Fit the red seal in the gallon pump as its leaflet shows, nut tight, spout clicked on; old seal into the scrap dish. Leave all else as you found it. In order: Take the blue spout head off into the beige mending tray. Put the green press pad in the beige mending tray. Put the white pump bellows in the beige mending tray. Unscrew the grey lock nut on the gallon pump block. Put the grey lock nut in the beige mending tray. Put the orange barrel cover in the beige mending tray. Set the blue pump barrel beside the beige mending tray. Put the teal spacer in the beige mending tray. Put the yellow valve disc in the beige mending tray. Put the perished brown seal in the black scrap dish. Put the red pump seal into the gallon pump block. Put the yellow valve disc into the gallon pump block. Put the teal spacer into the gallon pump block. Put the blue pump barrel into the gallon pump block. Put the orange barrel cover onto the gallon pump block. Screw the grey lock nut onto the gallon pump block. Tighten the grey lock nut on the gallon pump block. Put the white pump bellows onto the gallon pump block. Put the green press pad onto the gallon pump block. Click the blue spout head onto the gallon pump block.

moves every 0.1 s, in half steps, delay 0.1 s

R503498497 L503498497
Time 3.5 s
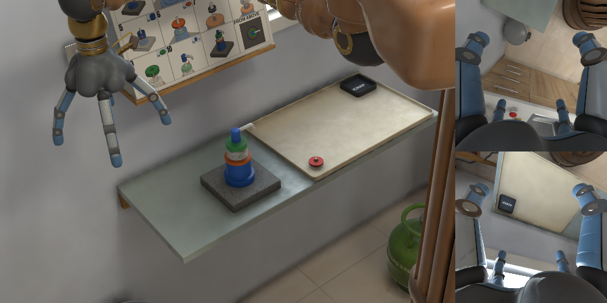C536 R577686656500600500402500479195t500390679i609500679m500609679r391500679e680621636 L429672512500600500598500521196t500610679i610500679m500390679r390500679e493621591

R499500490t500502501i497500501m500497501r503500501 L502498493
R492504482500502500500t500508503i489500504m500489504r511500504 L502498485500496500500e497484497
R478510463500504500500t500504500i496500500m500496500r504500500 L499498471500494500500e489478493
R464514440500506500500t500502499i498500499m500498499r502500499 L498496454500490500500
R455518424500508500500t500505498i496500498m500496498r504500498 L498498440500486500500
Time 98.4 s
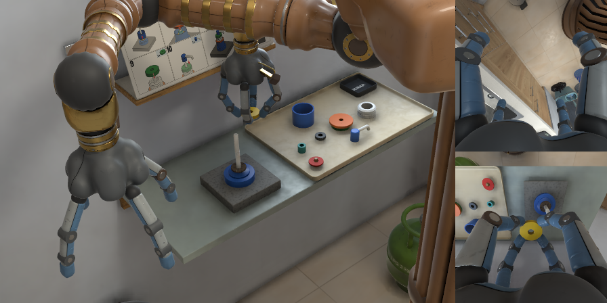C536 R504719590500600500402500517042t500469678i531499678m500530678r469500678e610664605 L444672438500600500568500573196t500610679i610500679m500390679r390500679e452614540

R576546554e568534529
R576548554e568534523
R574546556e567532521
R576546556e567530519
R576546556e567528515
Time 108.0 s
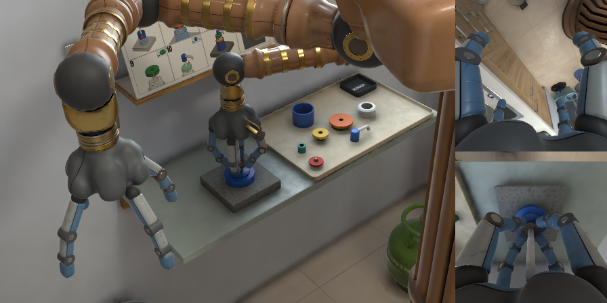C536 R489747578500600500402500517036t500472678i527500678m500528678r472500678e594669586 L444672437500600500568500573196t500610679i610500679m500390679r390500679e452614540

R504442499
R504442499e490470509
R501442497
R502442499
R504442499
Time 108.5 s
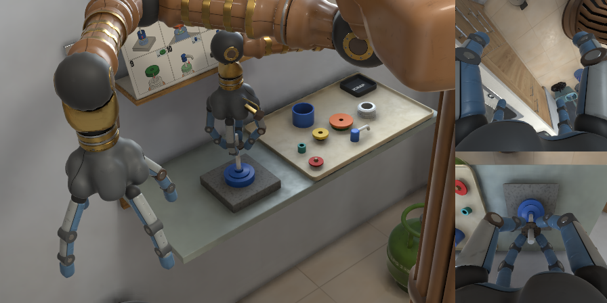C536 R489732578500600500401500517036t500472678i527500678m500528678r472500678e594663590 L444672437500600500568500573196t500610679i610500679m500390679r390500679e452614540

R504442499
R504442499
R507442502
R525448513e509478522
R547460529i490501496r508500497
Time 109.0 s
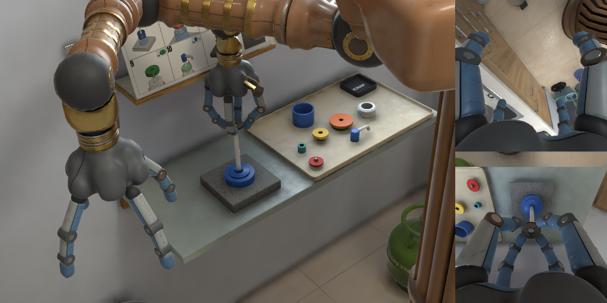C536 R490718579500600500401500517036t500472678i527500678m500528678r472500678e594659593 L444672437500600500568500573196t500610679i610500679m500390679r390500679e452614540

R567484546
R580506555
R585522557e571530545
R585526557e574528542
R586530555e573530534
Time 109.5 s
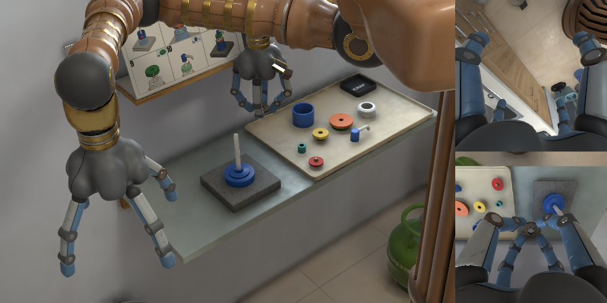C536 R512718594499600500402499517036t500472678i527500678m499528678r471500678e615665609 L444672438500600500568500573196t500610679i610500679m500390679r390500679e452615540

R584532555e574530529
R582534554e573530525
R582532554e572528522
R581530557e572522517
R579530559e571520513
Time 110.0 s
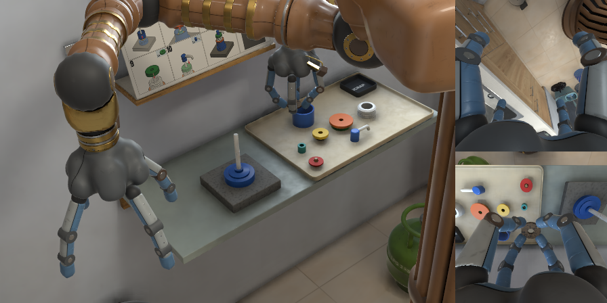C536 R534727611500600500401500517036t500472678i527500678m499528678r471500678e638674616 L444672437500600500568500573196t500610679i610500679m500390679r390500679e452614539

R578530562e569518512
R573530565e564514509
R568530571e557508509
R565528574
R560526580
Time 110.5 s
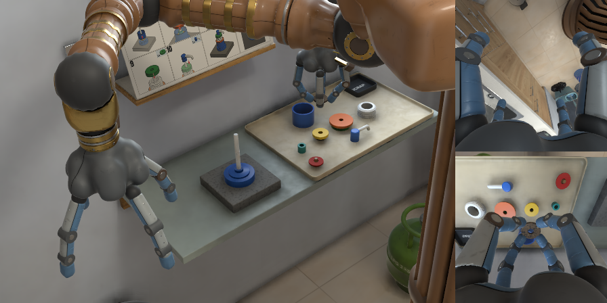C536 R553736630500600500401500517036t500472678i527500678m499528678r471500678e657678619 L444672437500600500568500573196t500610679i610500679m500390679r390500679e452615539

R557526583i491499496m502492496
R555524581
R555522581e530490508
R553522582e526486509
R553522582m500493497e519488509
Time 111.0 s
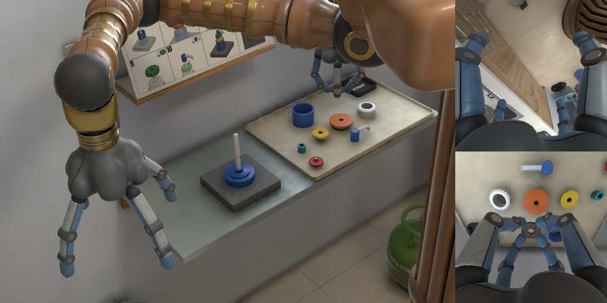C536 R568743654500600499401500517036t500472678i527499678m500528677r471500678e667677621 L444672437500600500568500573196t500610679i610500679m500390679r390500679e452614539

R555524581e517490507
R555524581
R555524583
R555524581
R551522576
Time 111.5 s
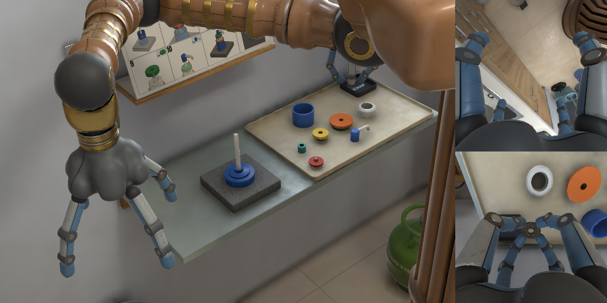C536 R581750675500600499401501517036t500472678i527499678m500528677r471500678e671675622 L444672437500600500568500573196t500610679i610500679m500390679r390500679e451615539

R545518570
R531516547
R518514524
R508508506i491501496
hold
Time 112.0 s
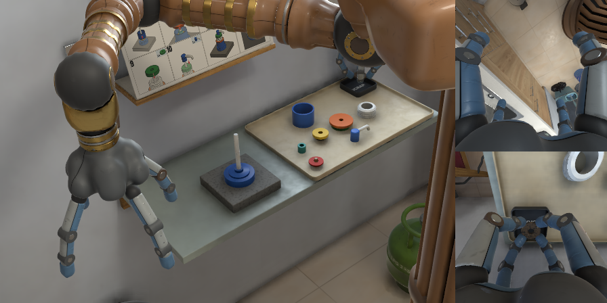C536 R590756689500600499401500517036t500472678i527499678m500528677r471500678e670673623 L444672437500600500568500573196t500610679i610500679m500390679r390500679e451615539

R501498497
hold
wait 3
R499498498
hold
hold
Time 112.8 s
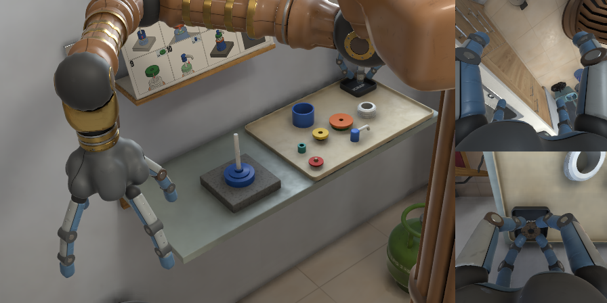C536 R589756689500600500401500517036t500472678i527500678m500528677r471500678e670673623 L444672437500600500568500573196t500610679i610500679m500390679r390500679e451615539

R504498499
hold
R503502501
R499510504
R498520507
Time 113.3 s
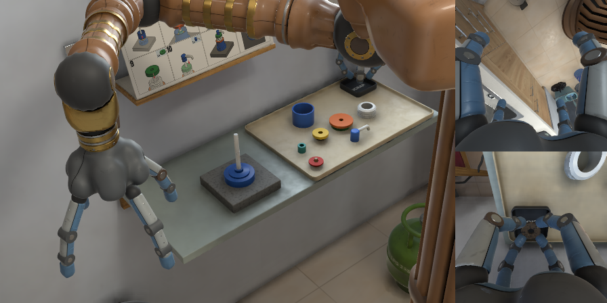C536 R589757690500600500401500517036t500472678i527500678m500528677r471500678e669673623 L444672437500600500568500573196t500610679i610500679m500390679r390500679e451615539

R499530504e477500499
R500530500e482502497
R503520497
R503512497
R504506499
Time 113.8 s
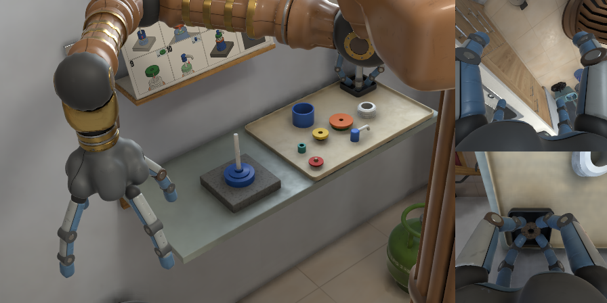C536 R589764691500600500402501517036t500472678i527500678m500528677r471500678e666674622 L444672437500600500569500573196t500610679i610500679m500390679r390500679e451615539

R502504499t500503499i495500498m500496499r504500499
Rt500499500i499500500m500499500r501500500
R501500497i501500500m500501500r499500500
Rt500498500i502500500m500501500r499500500
Ri502500499m500502499r498500499
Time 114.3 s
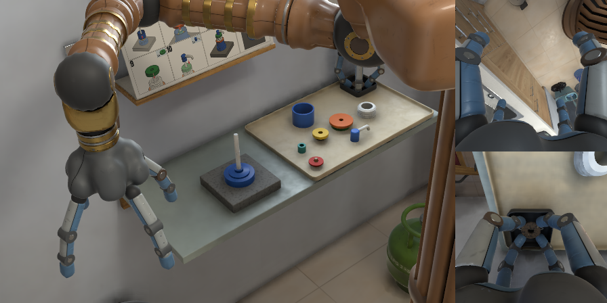C536 R589765691500600500401500517040t500471678i529500678m500530678r470500679e666675622 L444672437500600500568500573196t500610679i610500679m500390679r390500679e451615539

Rt500497500i503500500m500503500r497500500
Rm500503500r497500500
Rt500497500i504500500
R502490499i503500500m500502500r498500500
R502478499t500498500i503500501m500502501
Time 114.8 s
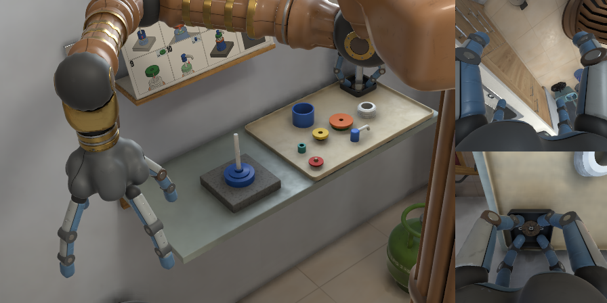C536 R589764691500600500401500517047t500467678i533500678m500533678r466500679e666674622 L444672437500600500568500573196t500610679i610500679m500390679r390500679e451615539

R503456497
R503432495
R494430481
R482446455e511488507
R471468434m500501500r499500500
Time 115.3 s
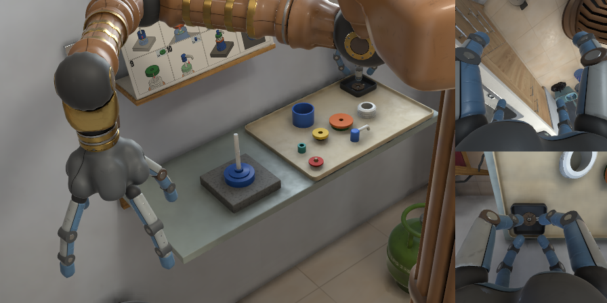C536 R588750688500600500402500517050t500465678i535500679m500535679r466500679e670672624 L444672437500600500568500573196t500610679i610500679m500390679r390500679e451615539

R462490418
R459506408
R456508407
R456508407t500499500i501500500r499500500e484520488
R458508406
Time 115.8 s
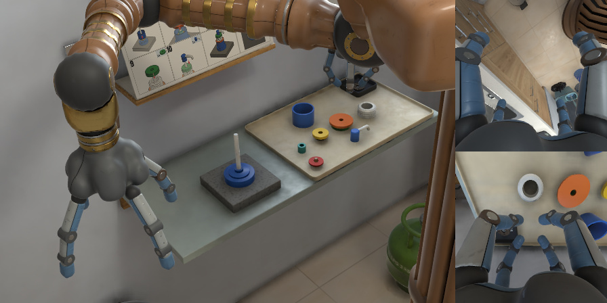C536 R575749662500600501402500517051t500465678i535500679m500535679r465500679e672678620 L444672437500600500568500573196t500610679i610500679m500390679r390500679e451615539

R459506408
R457508411
R457508409t500499500i501500500m500501500
R459506410e469516487
R457506409e465514488
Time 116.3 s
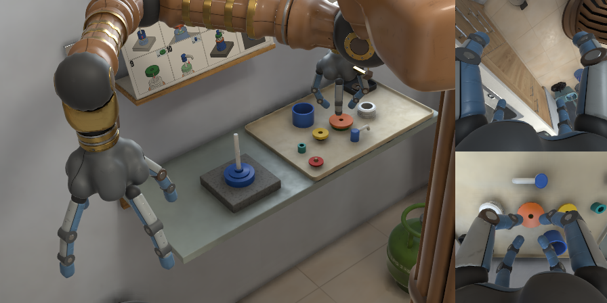C536 R563752637500600500402500517053t500464678i536500679m500536679r464500679e666685616 L444672437500600500568500573196t500610679i610500679m500390679r390500679e452615539

R457506411e460516485
R456508407t500499500i501500500m500501500r499500500e457518482
R457506409e456516480
R459506408e454514479
R459506408e452514479
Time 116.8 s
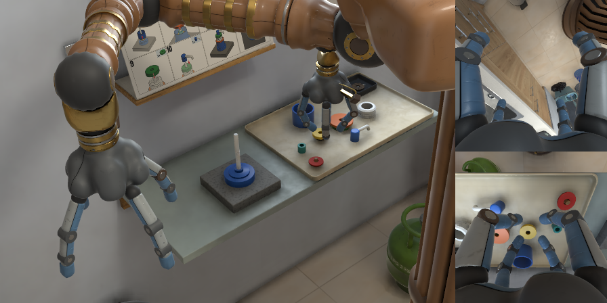C536 R551754611501600500402501517055t500463678i537500679m500537679r463500679e655689611 L444672437500600500568500573196t500610679i610500679m500390679r390500679e452614539

R461506416m500501500r499500500e454514479
R467504429e459510481
R478508450
R490516474
R499514490
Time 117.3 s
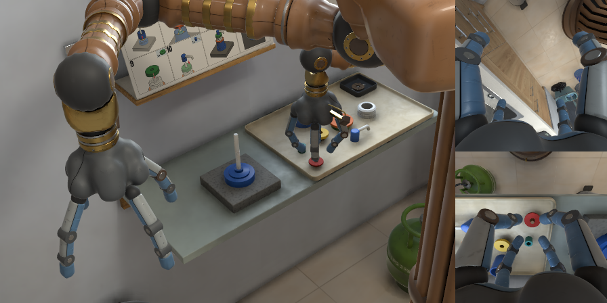C536 R543757595501600500402501517055t500463678i537500679m500538679r462500679e646692606 L444672437500600500568500573196t500610679i610500679m500390679r390500679e452615540

R503506497
hold
R502498499
hold
R502502499
R502510499
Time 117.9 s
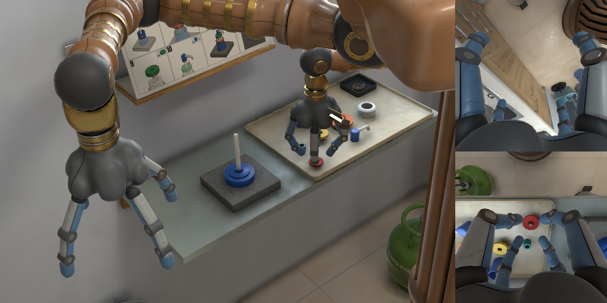C536 R543758595500600500401500517055t500463678i537500679m500538679r462500679e647693606 L444672437500600500568500573196t500610679i610500679m500390679r390500679e452615539

R504520499
R503528497
R503526497
R503520497
R502512499
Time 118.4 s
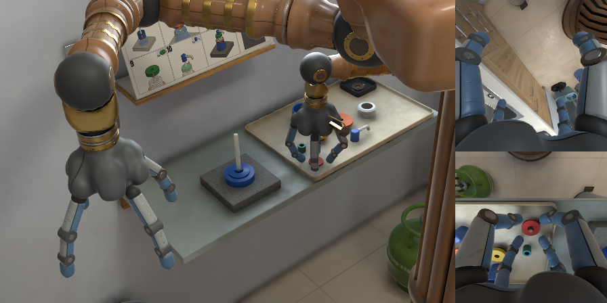C536 R543764595501600500401501517055t500463678i537500679m500538679r462500679e647695604 L444672437500600500568500573196t500610679i610500679m500390679r390500679e452615539

R502504499
hold
hold
R503500501
R503502501t500502501i497500500m500497500r503500500
Rt500507501i491500500m500491500r508500500
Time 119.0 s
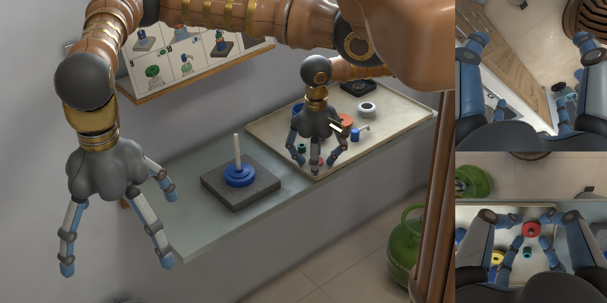C536 R543766595500600500401500517055t500463679i537500679m500537679r463500679e647696603 L444672437500600500568500573196t500610679i610500679m500390679r390500679e452615540

Rt500509500i492500500r508500500
Rt500504498i494500498m500494498r506500498
Rt500507497i489500496m500490496r511500496
Rt500507497i489500495m500489495r511500495
hold
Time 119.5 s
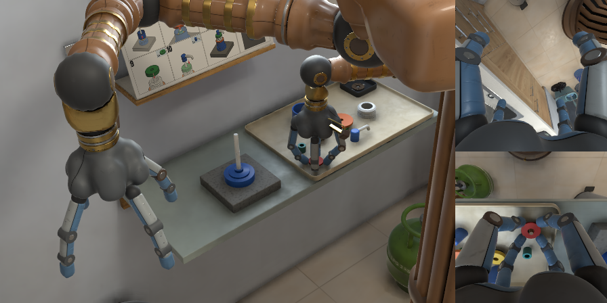C536 R543766595500600500401500517036t500472678i528499678m500528678r472500678e647696603 L444672437500600500568500573196t500610679i610500679m500390679r390500679e452615540

Rm500491497r509500497
hold
hold
R504484499
R499466498
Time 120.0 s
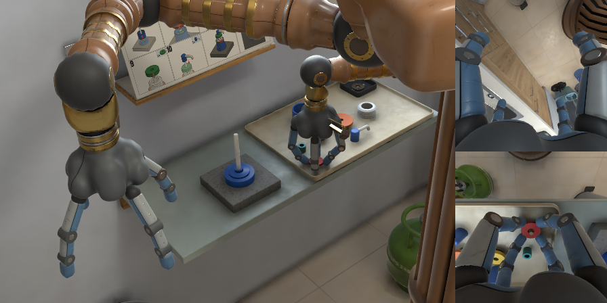C536 R543765595500600500401500517036t500472678i527499678m500528678r472500678e647695604 L444672437500600500568500573196t500610679i610500679m500390679r390500679e452615539

R481448493e471472515
R460434485
R442426481
R434424477
R432420475
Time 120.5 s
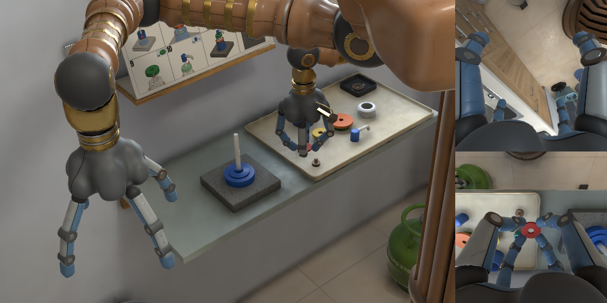C536 R531747591501600500402501517036t500472678i527499678m500528678r472500678e634686606 L444672437500600500568500573196t500610679i610500679m500390679r390500679e452615540

R433420475e422446499
R434420477e424442497
R435420479e423442488
R430424476e421442481
R425430475e419440475
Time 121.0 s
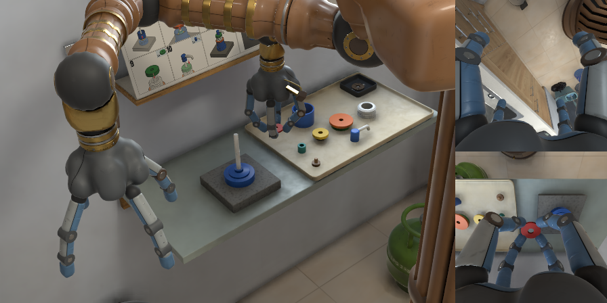C536 R511725585501600500402501517036t500472678i527499678m500528678r472500678e613671603 L444672437500600500569500573196t500610679i610500679m500390679r390500679e452614540

R423440474
R422456472
R430488476
R444518482
R469532489
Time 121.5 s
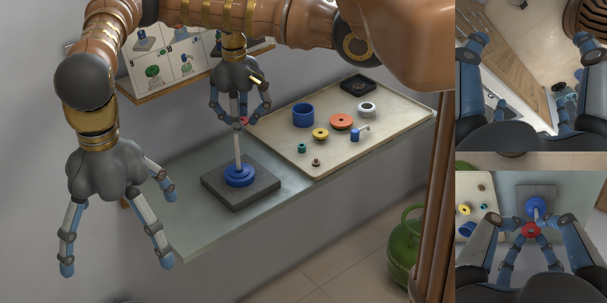C536 R492717579502600499402502517036t500472678i527499678m500528678r472500678e596660594 L444672437500600500568500573196t500610679i610500679m500390679r390500679e452614540

R491532497i491501497r510501496
R503522501
hold
hold
hold
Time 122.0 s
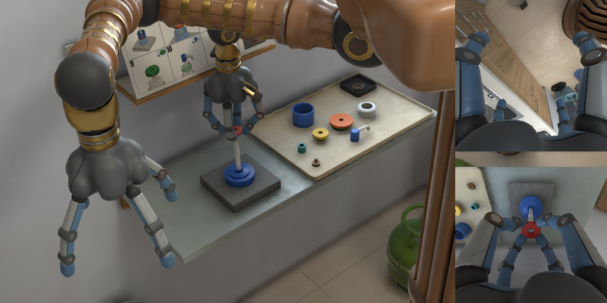C536 R489723578500600500401500517036t500472678i528500679m500528678r472500678e593661590 L444672438500600500568500573196t500610679i610500679m500390679r390500679e452614540

hold
hold
hold
hold
R506498498
hold
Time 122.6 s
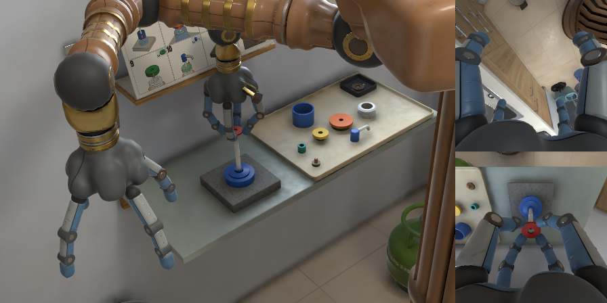C536 R489723578500600500401500517036t500472678i528500679m500528678r472500678e593661591 L444672437500600500568500573196t500610679i610500679m500390679r390500679e452614540

hold
hold
R501502497
R503504497
R504508499
R504512499
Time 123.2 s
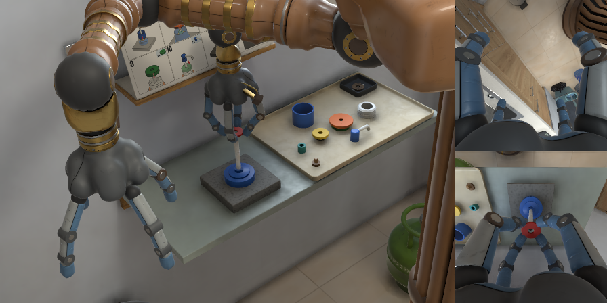C536 R489724578500600500401500517036t500472678i528500679m500528678r472500678e593662590 L444672437500600500568500573196t500610679i610500679m500390679r390500679e452614540

hold
hold
R502498499
hold
hold
R504508499
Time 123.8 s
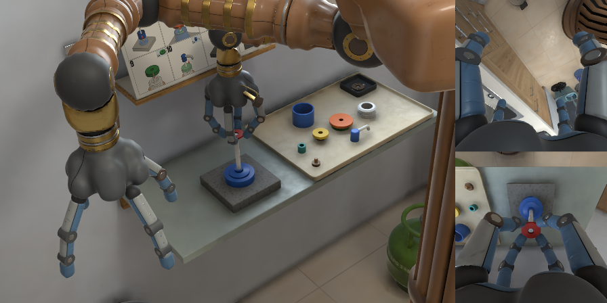C536 R489726578500600500402500517036t500472678i528500679m500528678r472500678e593663590 L444672437500600500568500573196t500610679i610500679m500390679r390500679e452614540

R504522499e494500494
R502538499
R502544499
R503548497
R503548497
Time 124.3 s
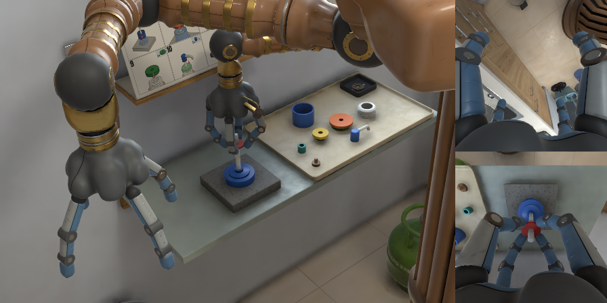C536 R489736578501600500401501517036t500472678i528500679m500528678r472500678e594666588 L444672437500600500568500573196t500610679i610500679m500390679r390500679e452614540

R503550497
R503548497
R504544499
R504538499
R504526499
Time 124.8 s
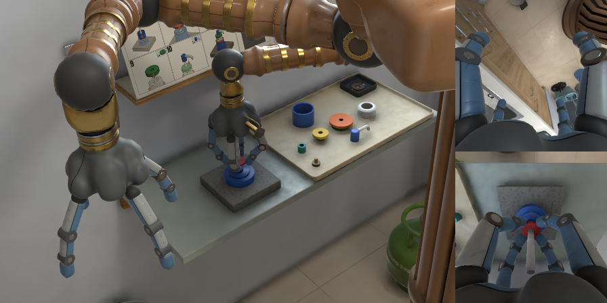C536 R489750578501600500402501517036t500472678i528500679m500528678r472500678e594671584 L444672437500600500568500573196t500610679i610500679m500390679r390500679e452614540

R504514499
R504508499t500504498m500490495r510500495
R503506497t500503499i493500497m500493497r508500497
Rt500501500i497500499m500498499r503500499
R502500499t500500499i501500500m500501500r499500500
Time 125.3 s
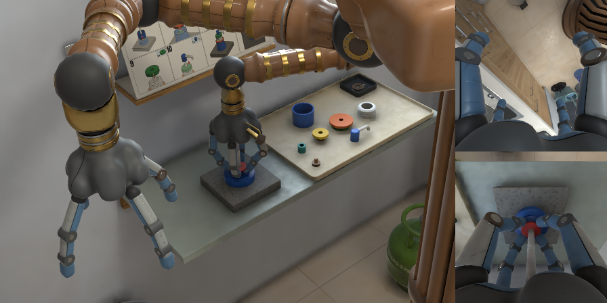C536 R490753578500600500401500517037t500471678i528499679m500528678r472500679e594672584 L444672437500600500568500573196t500610679i610500679m500390679r390500679e452614540

R502500499t500499499m500502500r499500500
Rt500498500i502500500m500502500r498500500
Rt500498500i503500500m500502500r498500500
Rt500495500i508501500m500506500r494500500
Rt500494500i510501500m500507500r493500500
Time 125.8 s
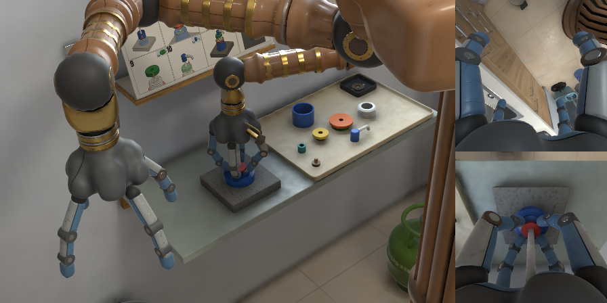C536 R489753578500600500401500517044t500468678i532499679m500532678r468500679e594672583 L444672437500600500568500573196t500610679i610500679m500390679r390500679e452614540

Rt500495501i507501500
R504496499t500497501i503500500
R504484499e492486502
R504468499i499500500
R502442499
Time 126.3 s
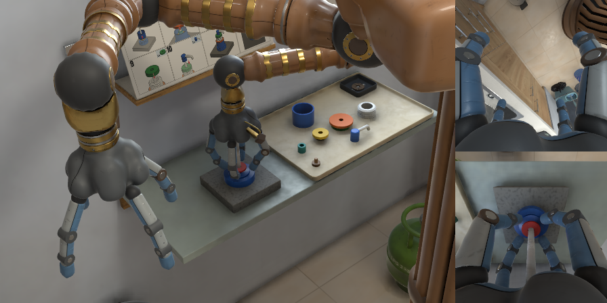C536 R490750578500600500401500517055t500463679i538500679m500537678r463500679e594671585 L444672437500600500568500573196t500610679i610500679m500390679r390500679e452614540

R502418499
R501404497
R503404497e488458516
R509404501e491456518
R518414509e498464520
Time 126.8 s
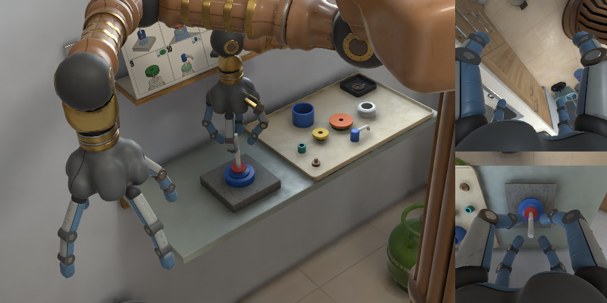C536 R490725578500600500401500517055t500463679i537500678m500537678r463500679e594662592 L444672437500600500568500573196t500610679i610500679m500390679r390500679e452614540

R537440524
R559474540t500499500i501500500m500501500r499500500
R570504549
R576526554
R576540554e565532534
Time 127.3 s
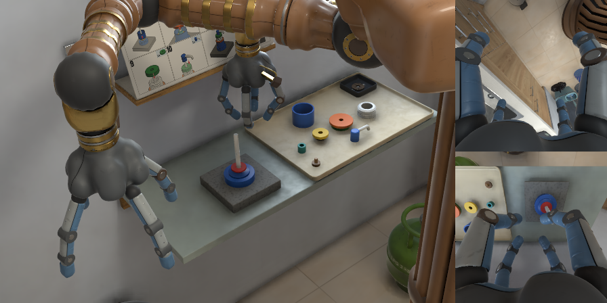C536 R505720590499600500401499517057t500462679i538500679m500538678r462500679e608666603 L444672438500600500568500573196t500610679i610500679m500390679r390500679e452615540

R573546553t500499500i501500500m500501500r499500500e564530530
R570548551e562532523
R570548549r499500500e562534518
R570548551e562530516
R570550551t500499500i501500500m500502500r499500500e563530514
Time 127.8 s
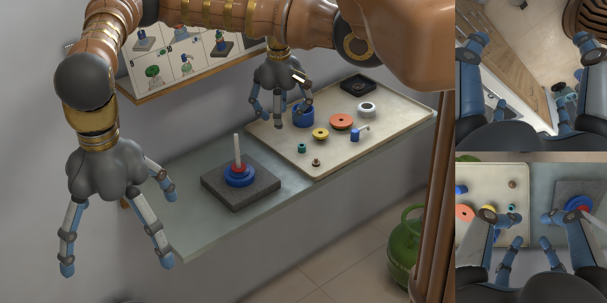C536 R524734605500600500401500517059t500461679i539500679m500539679r461500679e628676610 L444672437500600500568500573196t500610679i610500679m500390679r390500679e452614539

R570550549r499500500e562528510
R570550549t500499500
R570550549i501500500
R568546550t500499500i501500500r499500500
R560542544i501500500
